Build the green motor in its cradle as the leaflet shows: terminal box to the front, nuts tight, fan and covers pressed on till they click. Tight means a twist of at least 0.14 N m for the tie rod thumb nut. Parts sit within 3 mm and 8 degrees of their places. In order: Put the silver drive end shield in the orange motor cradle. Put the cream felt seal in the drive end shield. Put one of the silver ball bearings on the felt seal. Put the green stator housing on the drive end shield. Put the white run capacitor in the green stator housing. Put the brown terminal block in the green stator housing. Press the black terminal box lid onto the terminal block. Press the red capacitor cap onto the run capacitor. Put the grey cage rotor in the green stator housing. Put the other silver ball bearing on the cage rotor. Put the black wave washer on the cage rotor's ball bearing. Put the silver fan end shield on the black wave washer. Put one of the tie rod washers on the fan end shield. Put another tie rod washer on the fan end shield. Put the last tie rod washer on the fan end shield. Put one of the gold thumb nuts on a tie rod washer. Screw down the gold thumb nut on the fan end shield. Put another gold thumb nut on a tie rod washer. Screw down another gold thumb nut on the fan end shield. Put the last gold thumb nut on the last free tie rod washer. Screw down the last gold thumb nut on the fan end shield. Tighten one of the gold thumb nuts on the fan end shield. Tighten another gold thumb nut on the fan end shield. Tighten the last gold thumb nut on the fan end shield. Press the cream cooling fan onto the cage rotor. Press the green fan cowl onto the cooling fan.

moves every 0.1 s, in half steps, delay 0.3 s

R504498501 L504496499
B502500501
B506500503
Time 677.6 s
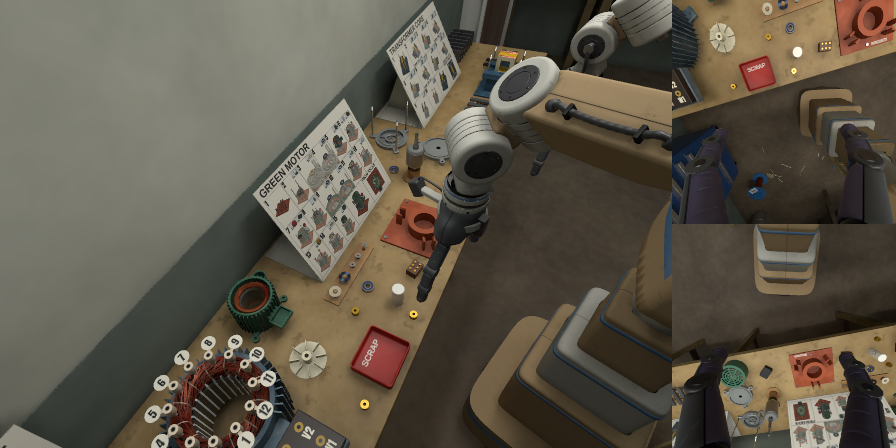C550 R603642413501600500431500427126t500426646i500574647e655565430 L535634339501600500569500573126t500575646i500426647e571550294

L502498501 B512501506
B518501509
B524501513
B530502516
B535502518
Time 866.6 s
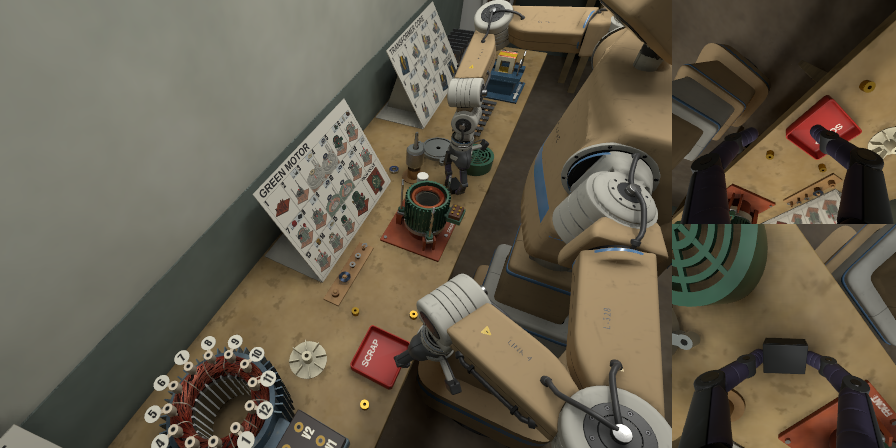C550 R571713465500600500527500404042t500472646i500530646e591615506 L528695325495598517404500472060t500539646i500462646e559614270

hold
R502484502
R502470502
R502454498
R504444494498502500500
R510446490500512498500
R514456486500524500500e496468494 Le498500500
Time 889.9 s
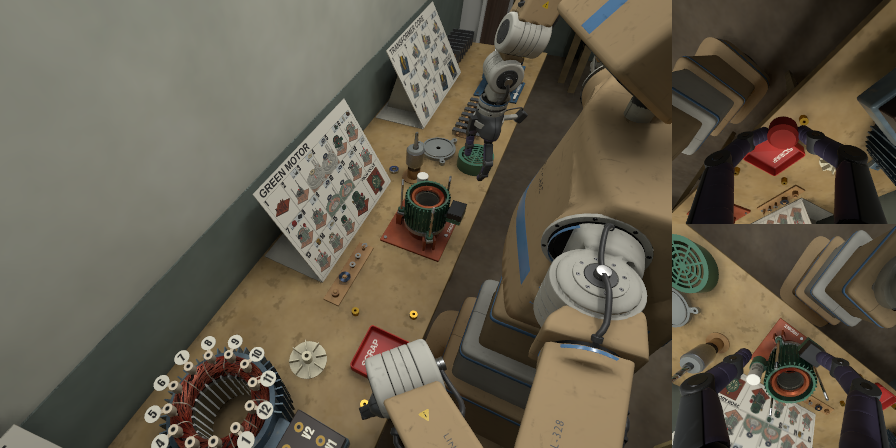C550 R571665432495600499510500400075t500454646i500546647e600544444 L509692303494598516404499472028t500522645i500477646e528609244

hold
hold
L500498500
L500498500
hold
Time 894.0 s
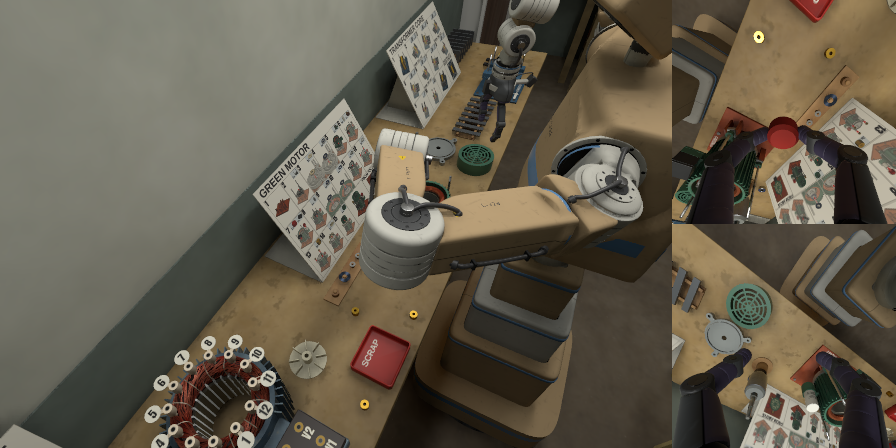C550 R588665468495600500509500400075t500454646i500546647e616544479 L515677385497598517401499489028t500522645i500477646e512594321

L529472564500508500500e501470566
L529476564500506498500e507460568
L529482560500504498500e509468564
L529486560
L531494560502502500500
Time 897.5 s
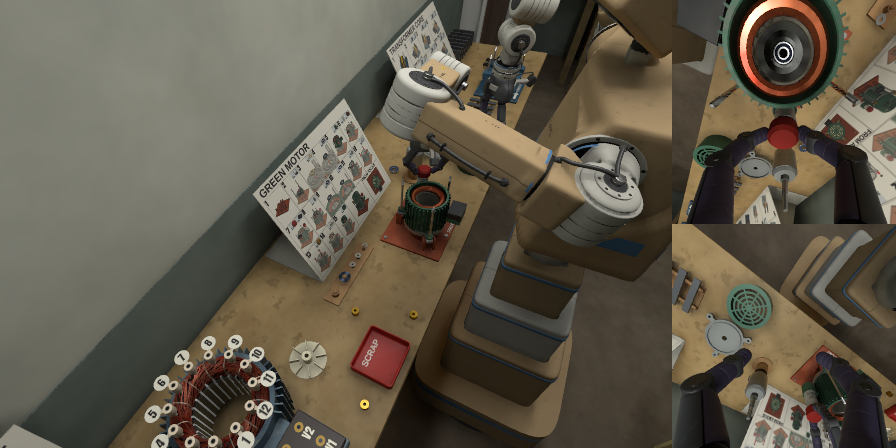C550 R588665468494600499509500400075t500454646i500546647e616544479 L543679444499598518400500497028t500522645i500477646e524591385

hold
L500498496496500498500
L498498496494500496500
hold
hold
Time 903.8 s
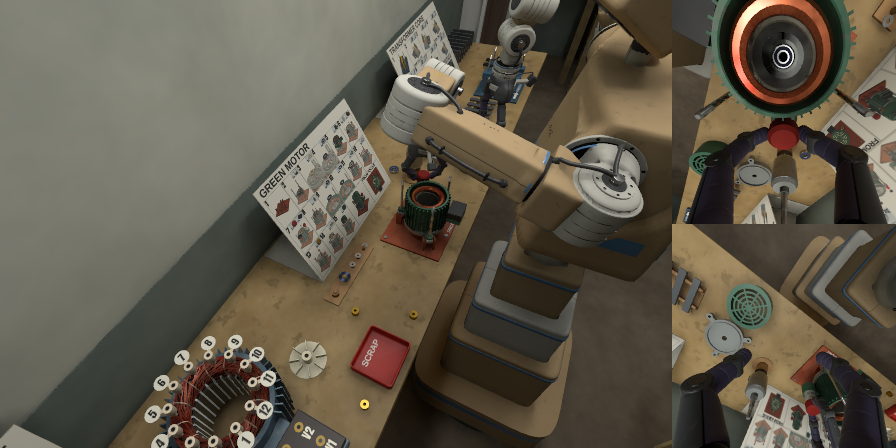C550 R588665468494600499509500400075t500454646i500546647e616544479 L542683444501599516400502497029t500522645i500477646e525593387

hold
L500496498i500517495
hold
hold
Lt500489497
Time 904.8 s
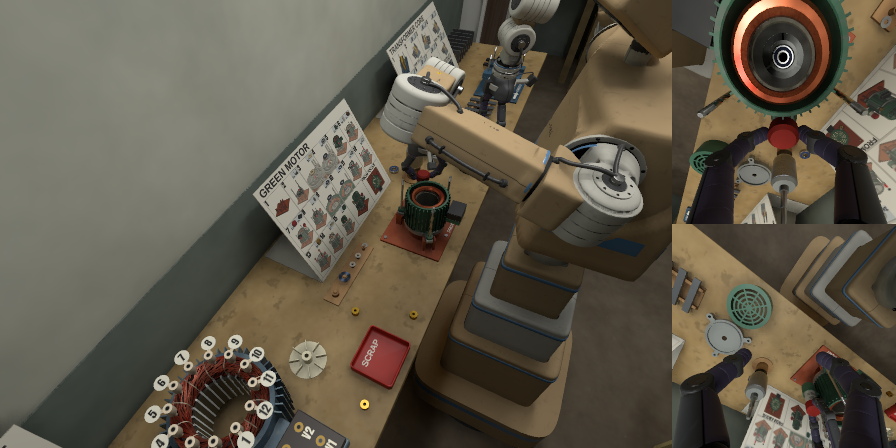C550 R588665468494600499509500400075t500454646i500546647e616544479 L542682444501599516400502497029t500522646i500476646e524593387

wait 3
Lt500494498i500508498
Lt500501500i500501500
Lt500502500i500498500
Lt500504500i500496500
Lt500511500i500490500
Lt500515500i500486500
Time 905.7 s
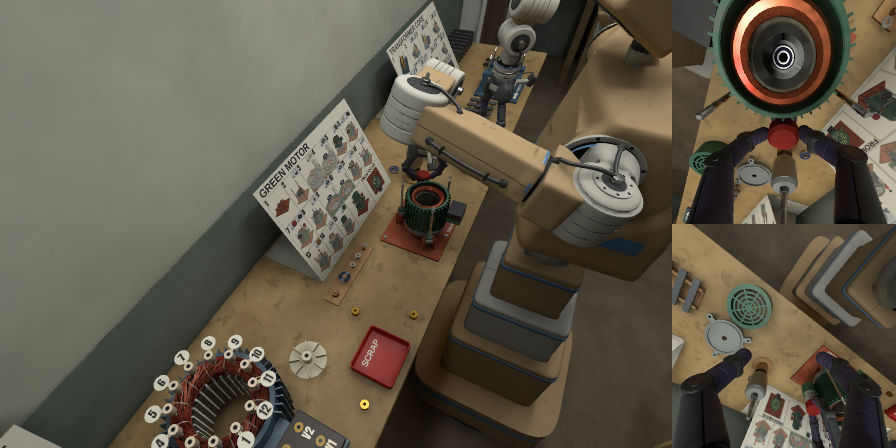C550 R588665468494600499509500400075t500454646i500546647e616544479 L542683444501599516400502497032t500524646i500475646e524593387

Lt500510500i500490500
Li500495500
hold
hold
hold
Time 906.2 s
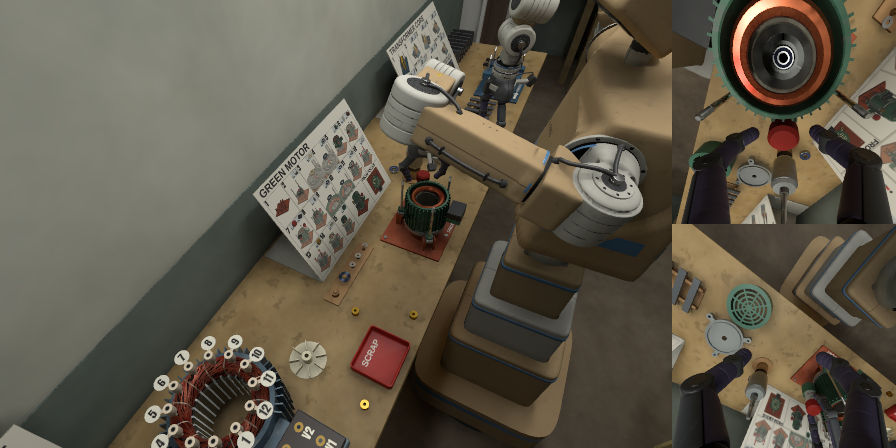C550 R588665468494600499509500400075t500454646i500546647e616544479 L542683444501599516400502497059t500538646i500462647e524594387

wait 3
R492498500500498500500e494508510 L502484500
R484500502e490512516 L502468500
Re492510514 L500450498
R496498498 L500440494
L496442484500502500500
L492456476
L494474482500502500500
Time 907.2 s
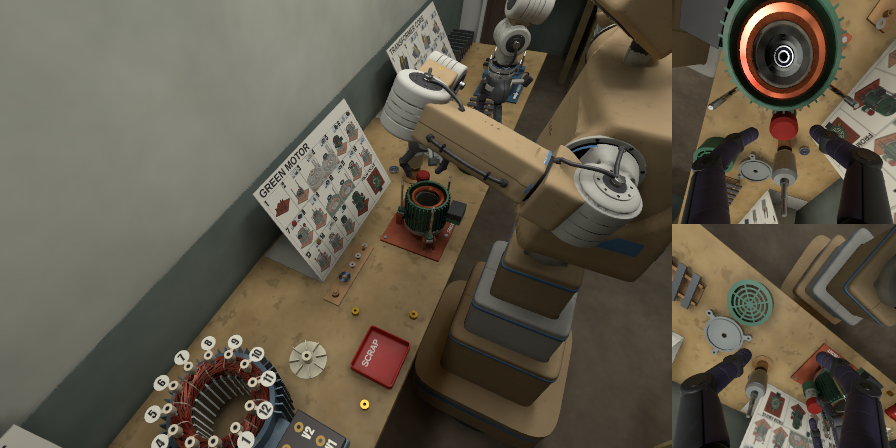C550 R585665469495600499510500400075t500454646i500546647e616545482 L542676444501599516400501497059t500538646i500462647e525588385

hold
hold
hold
R486498504500496498500t500506500i500494500e488510516 L490494474502504500500t500506500i500494500
R468498508502494498500t500512500i500488500e478520530 L479490448504510500500t500518500i500482500
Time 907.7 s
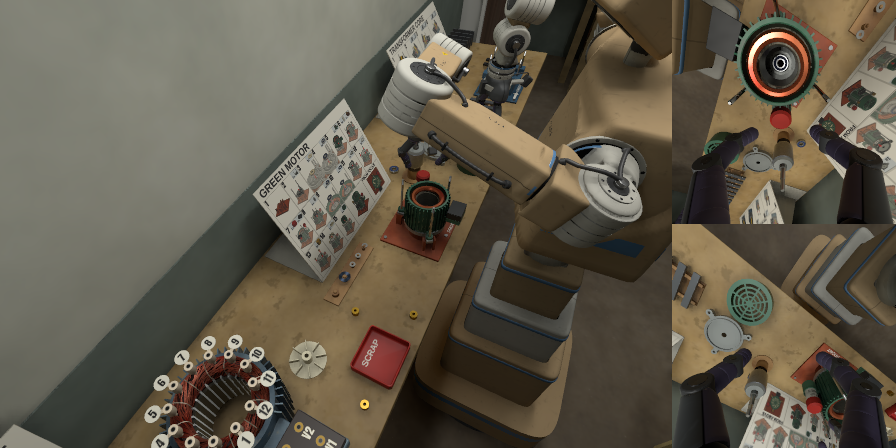C550 R585665469495600499510500400075t500454646i500546647e616545481 L541668441501599516400502498059t500538646i500462647e524584381

R456500509502492498500t500511500i500488500e475526536 L471488436506512502500t500528500i500471500e467488426
R456500507502492498500t500512500i500488500e474528532 L469490434506512502500t500530500i500470500
R458498507500492498500t500502499i500497499e474526526 L471490434504510500500t500518499
R460498509500494498500t500510498i500486497e474526524 L473490434504510500500t500509499
R460498509502494498500t500505500i500495500e474528522 L473490436504510500500
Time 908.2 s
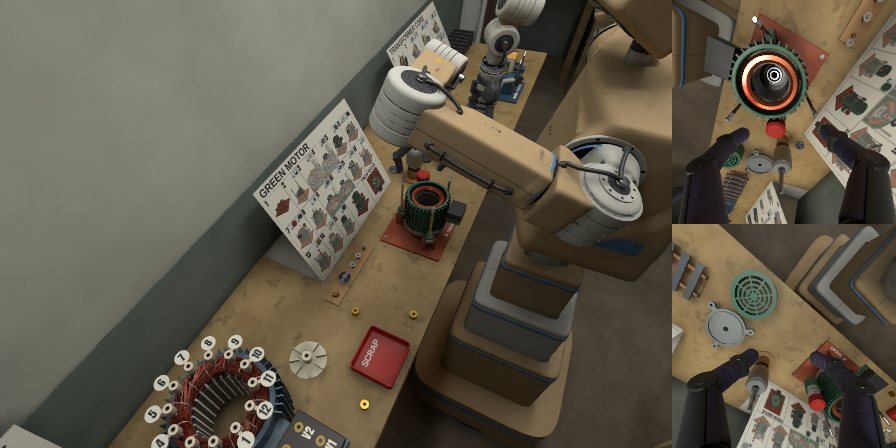C550 R580665471496600499513500401056t500464646i500536647e612548486 L537667433502598519400501504093t500556647i500446647e519583372

R460498509502492500500e476528518 L471492436504512500500t500501500
R460498509502492500500t500506499i500492499e474530516 L469494434504512500500t500499500
R460500511502494498500t500500501i500500501e474530514 L471498436506512500500
R460502513500494498500t500499500e472532512 L469502436506512498500
R460502511500492500500i500504501e472530508 L467504436506512498500
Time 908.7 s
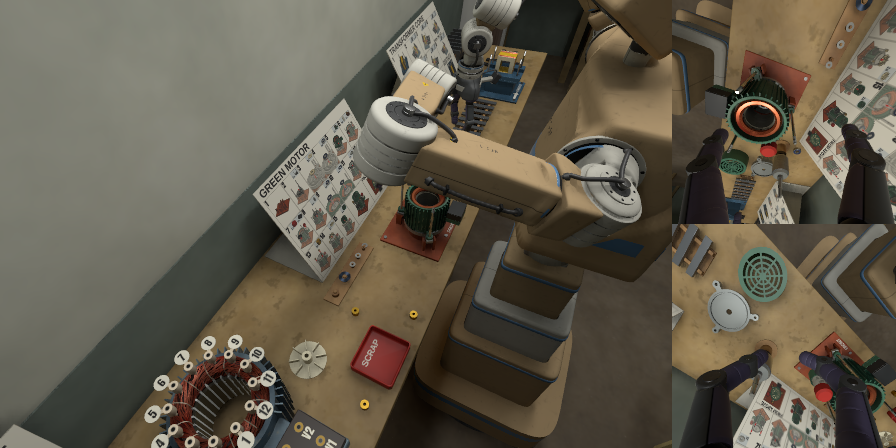C550 R567665474498600500521500402036t500474646i500526646e605556493 L528665415503597524401500515126t500576646i500426647e512583346

R458500513502494500500e472530506 L465504436506512498500
R458500513502494500500t500499500e472532502 L467504438506512498500
R460502513e474534502 L473502444506512500500
R462504513e474532502 L479500452506510500500
R462504515e472534500 L485500464504508500500
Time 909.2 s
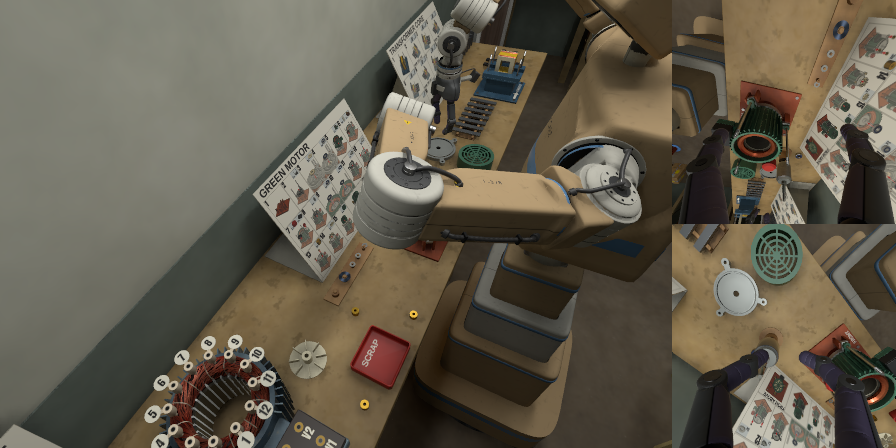C550 R556666477500600500526500404035t500474646i500526647e599564496 L519666399508595529403500525126t500575646i500426647e513588324

R462506515e472536496 L490500476
R468514510e474538496 L496500488500502500500
R480520508e476538500 L500496498
R490526504
R498528504
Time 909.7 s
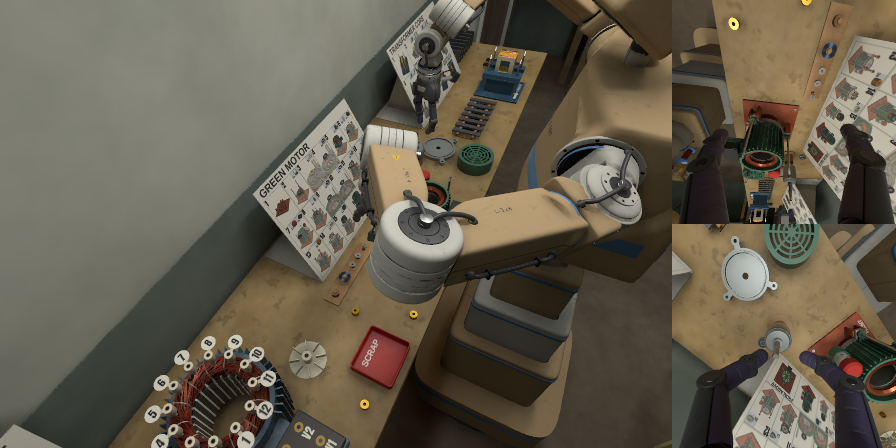C550 R545668480501600500528500404036t500473646i500526647e593572496 L514667389511594532405500532126t500575646i500426647e516591314

R502524502
R504516500
R504508500
hold
hold
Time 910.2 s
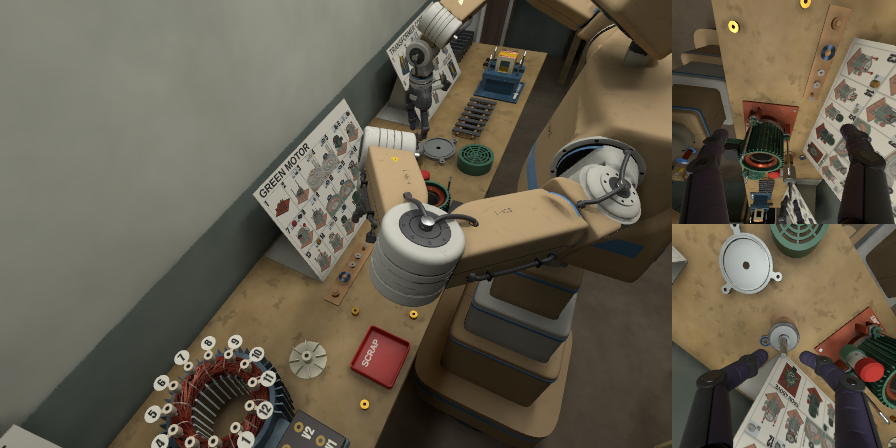C550 R543675481500600500528500404036t500473646i500526647e590578497 L514667389511594532405500532126t500575646i500426647e516591314

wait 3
R504498502 L504498502
hold
L504496502
hold
R504496500
hold
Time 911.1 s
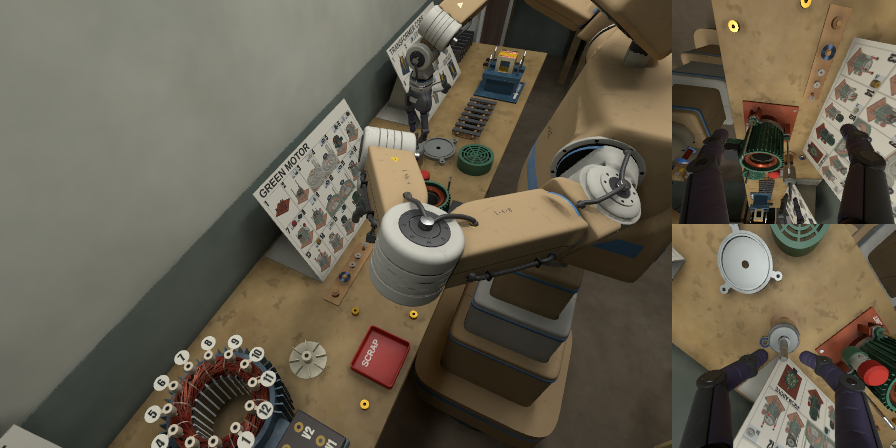C550 R543676481500600501528500404036t500473646i500526647e590578497 L514667389511594532405500532126t500575646i500426647e516591314

R506500502
R506506502
R506508502
R506504502
hold
hold
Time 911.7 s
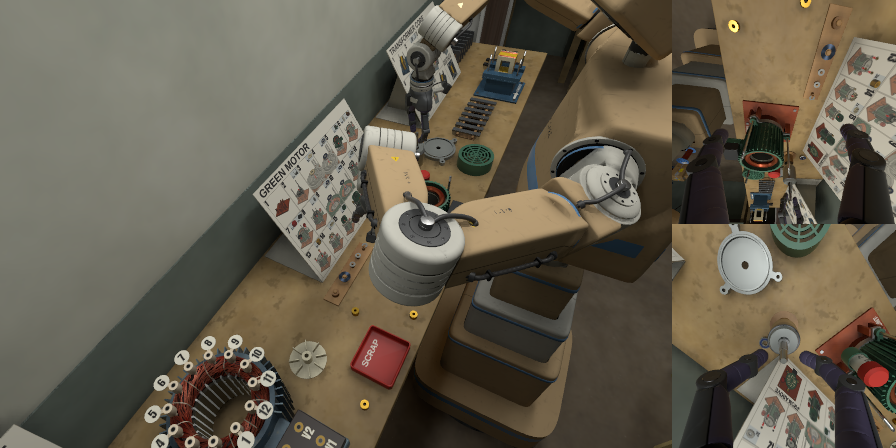C550 R543676481500600501528500404036t500473646i500526647e590578498 L514667389511594532405500532126t500575646i500426647e516591314

hold
Rt500504500i500495500
hold
Rt500504500i500495500
Rt500504500i500495500
Rt500504500i500495500
Rt500504500i500495500
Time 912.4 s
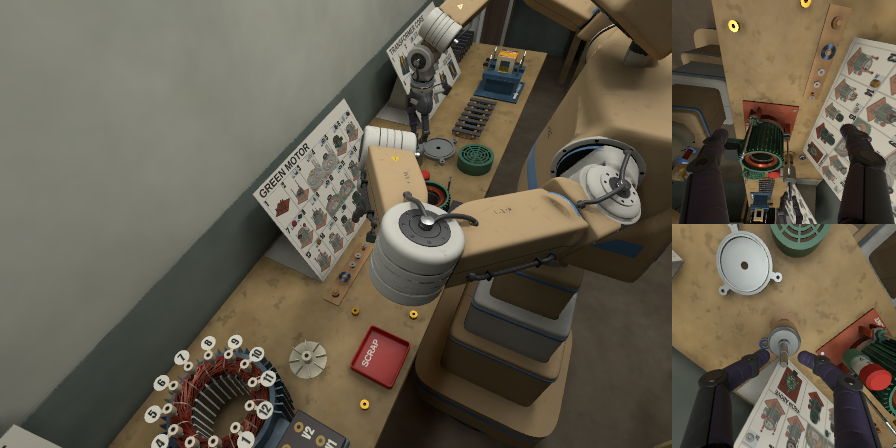C550 R544677481500600501528500404029t500477646i500522647e590579498 L514667389511594532405500532126t500575646i500426647e516591314

Rt500504500i500495500
Rt500504500i500495500
Rt500504500i500495500
Rt500504500i500494500
Rt500504500i500494500
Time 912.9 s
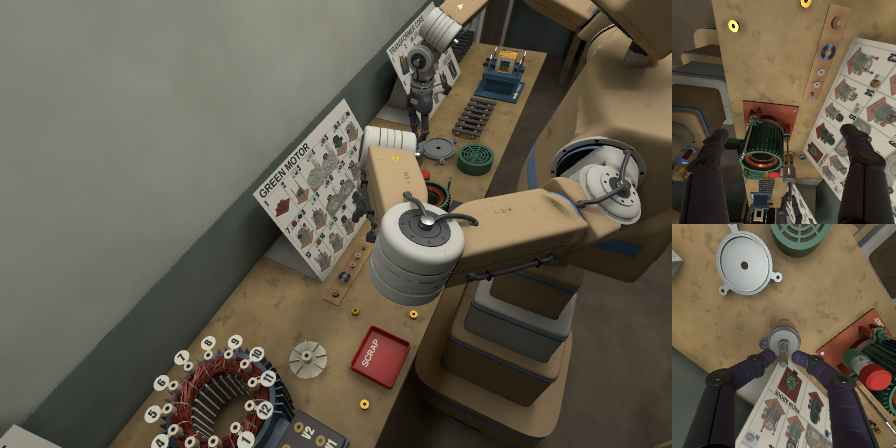C550 R544677481500600501528500404016t500483646i500515647e590579498 L514667389511594532405500532126t500575646i500426647e516591314

Rt500504500i500494499
Rt500505498i500491496
Rt500518491i500473484
Rt500528482i500459469
Rt500531480i500456465
hold
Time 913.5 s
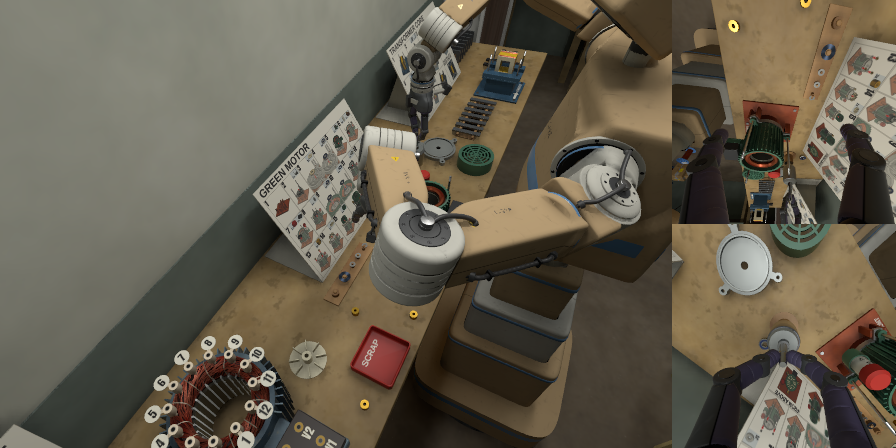C550 R544677481500600501528500404004t500488646i500509646e590579498 L514667389511594532405500532126t500575646i500426647e516591314

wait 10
R504494500
R502490500
R502488500
R502484500
R502486498i500464471
R502488500
R502488500t500498502i500499501 L502498502
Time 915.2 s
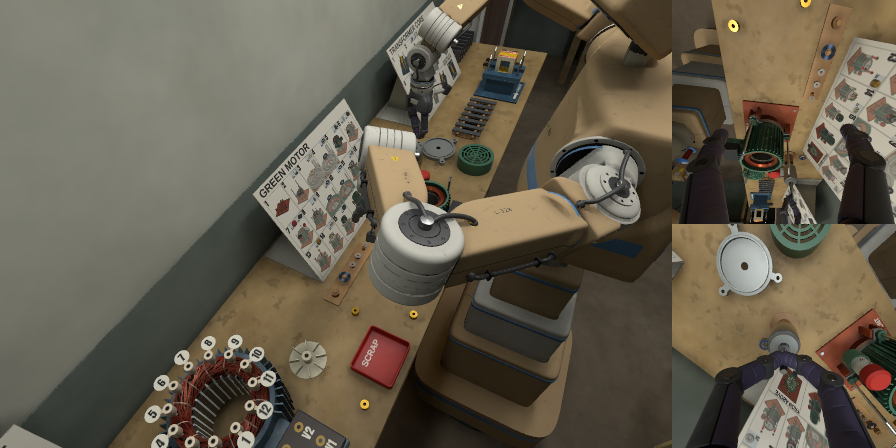C550 R544676481500600501527500404000t500494643i500501643e590578498 L514667389511594532405500532126t500575646i500426647e516591314

R504488500t500510495i500482490
R504490500t500522486i500467475
Rt500501502i500502502
R502496502i500503503
hold
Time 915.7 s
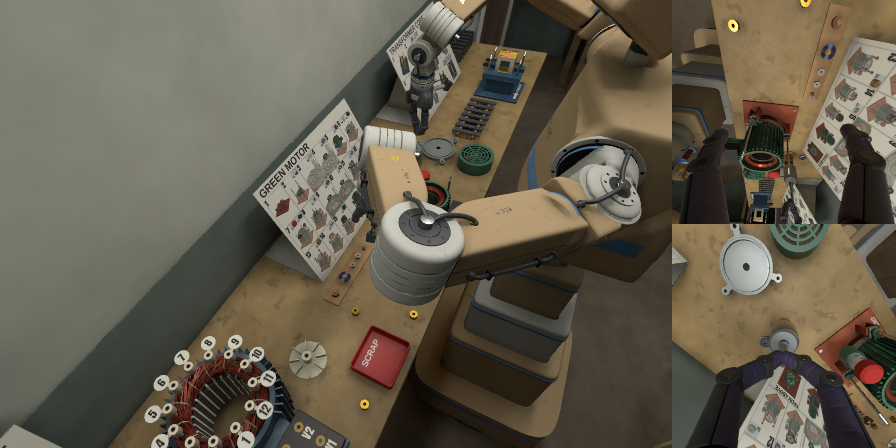C550 R544674481500600501528500404000t500493644i500502644e591577498 L514667389511594532405500532126t500575646i500426647e516591314

Rt500506497i500491496
Rt500519489i500472483
Rt500529480i500459467
Rt500527482i500462470
Rt500517489i500474481
R504496500t500497498i500499495
Rt500483501i500518500
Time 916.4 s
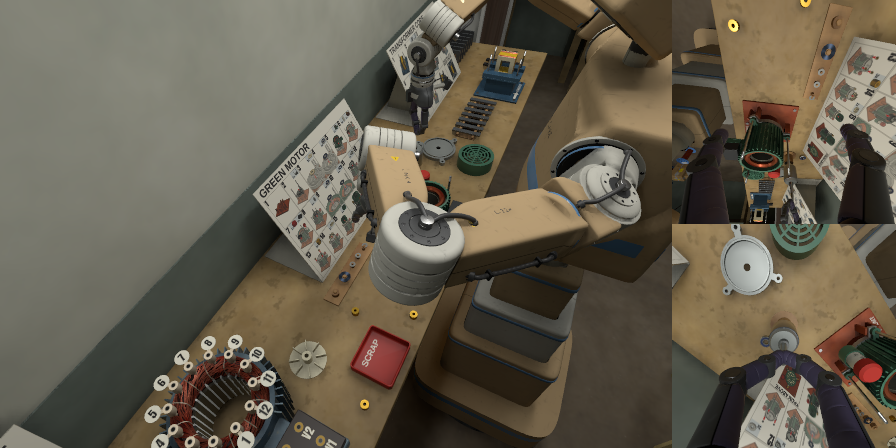C550 R544673481500600501528500404000t500495644i500503646e591576498 L514667389511594532405500532126t500575646i500426647e516591314

Rt500483502i500520502
hold
hold
hold
hold
hold
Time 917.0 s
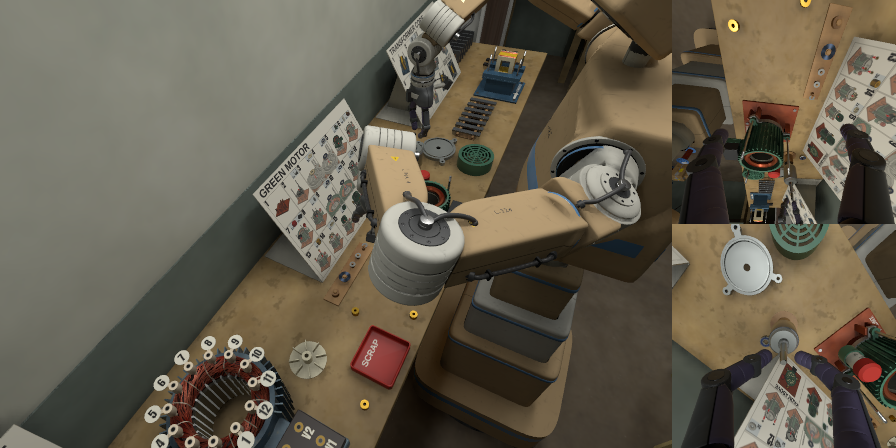C550 R544673481500600501528500404029t500477646i500522646e591576498 L514667389511594532405500532126t500575646i500426647e516591314

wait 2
R502504500
R502512500
R502518502
R502520502
R502520502
R502520502
R502518500e490524502
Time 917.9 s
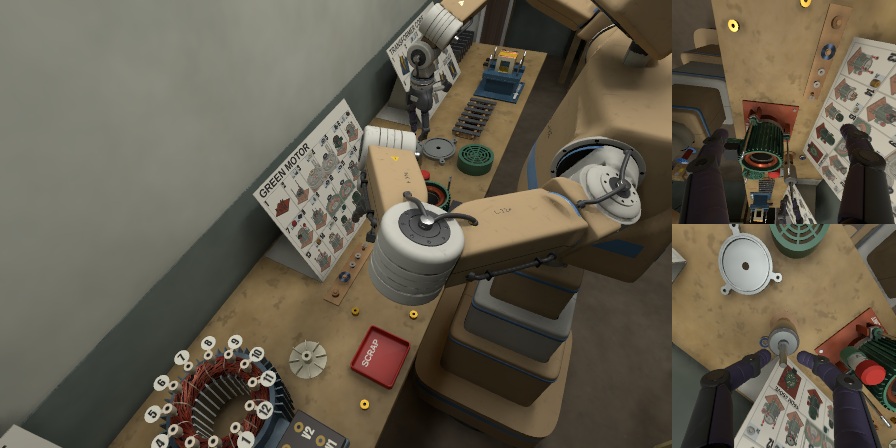C550 R543676481500600500528500404029t500477646i500523647e590579498 L514667389511594532405500532126t500575646i500426647e516591314

R502516500e492526504
R504514500
R504510500
R504506500
hold
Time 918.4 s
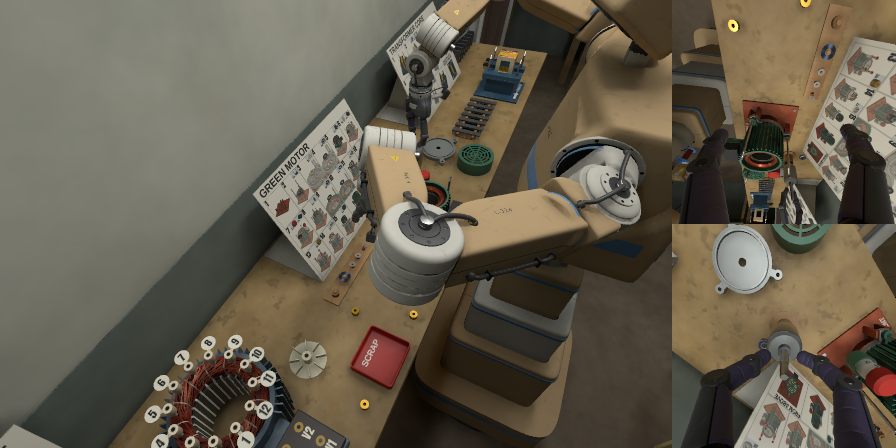C550 R543681481500600500528500404029t500477646i500523647e588583499 L514667389511594532405500532126t500575646i500426647e516591314

R504500500
hold
hold
hold
hold
R500498500t500502499i500498499
